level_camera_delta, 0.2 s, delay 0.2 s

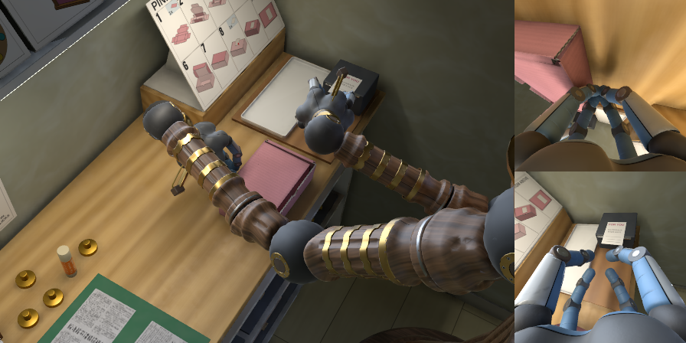R 208 1052 1110, 13 50 86, 47 73 -49, 36, tips 0 -28 179, 28 0 179, 0 28 179, -28 0 179. L -28 1133 957, 47 84 27, -84 52 -18, 0, tips 0 7 180, 9 -2 181, 0 -11 179, -10 -2 180. Base. Camera 1983, 3 77 64, 100 -4 0

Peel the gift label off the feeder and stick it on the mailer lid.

R503508508503507494501i500500500m500500500r500500500 L500500500t500475483i463502472m500534474r536501473 B500500500
